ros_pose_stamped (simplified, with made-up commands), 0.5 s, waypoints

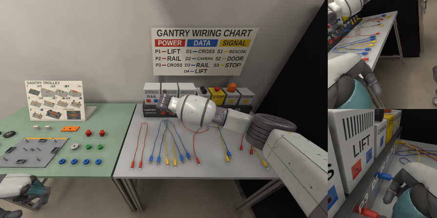R 849 -118 68, 46 2 -89, 3 -100 0, 13, tips 24 36 133, 25 84 135, 9 54 93. L 296 413 143, -22 -13 -97, -51 86 0, 11, tips 24 -36 133, 26 -81 135, 8 -54 93. Base. Head 0 37. Camera 204 0 606, 80 0 -60, 0 -100 0
right_pose: {position: {x: 0.8492, y: -0.1185, z: 0.0678}, orientation: {x: -0.972, y: -0.016, z: -0.234, w: 0.005}}
right_gripper: {position: 0.0127}
right_thumb: {thumb_x: 0.0243, thumb_y: 0.0360, thumb_z: 0.1331}
right_index: {index_x: 0.0254, index_y: 0.0842, index_z: 0.1350}
right_middle: {middle_x: 0.0087, middle_y: 0.0541, middle_z: 0.0926}
left_pose: {position: {x: 0.2961, y: 0.4130, z: 0.1425}, orientation: {x: 0.262, y: -0.956, z: 0.034, w: 0.126}}
left_gripper: {position: 0.0115}
left_thumb: {thumb_x: 0.0242, thumb_y: -0.0357, thumb_z: 0.1333}
left_index: {index_x: 0.0261, index_y: -0.0809, index_z: 0.1351}
left_middle: {middle_x: 0.0085, middle_y: -0.0542, middle_z: 0.0934}
base: {forward: 0.0000, left: 0.0000, turn_left: 0.000}
head: {pan: 0.000, tilt: 0.647}

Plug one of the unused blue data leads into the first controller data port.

right_pose: {position: {x: 0.7729, y: -0.1204, z: 0.1042}, orientation: {x: -0.940, y: -0.253, z: -0.222, w: 0.061}}
right_gripper: {position: 0.0136}
right_thumb: {thumb_x: 0.0245, thumb_y: 0.0338, thumb_z: 0.1331}
right_index: {index_x: 0.0256, index_y: 0.0827, index_z: 0.1356}
right_middle: {middle_x: 0.0087, middle_y: 0.0541, middle_z: 0.0927}
left_pose: {position: {x: 0.2956, y: 0.4130, z: 0.1426}, orientation: {x: 0.262, y: -0.956, z: 0.033, w: 0.125}}
left_gripper: {position: 0.0114}
left_thumb: {thumb_x: 0.0241, thumb_y: -0.0358, thumb_z: 0.1333}
left_index: {index_x: 0.0257, index_y: -0.0804, index_z: 0.1353}
left_middle: {middle_x: 0.0084, middle_y: -0.0543, middle_z: 0.0938}
base: {forward: -0.0001, left: 0.0001, turn_left: 0.001}
head: {pan: -0.003, tilt: 0.647}
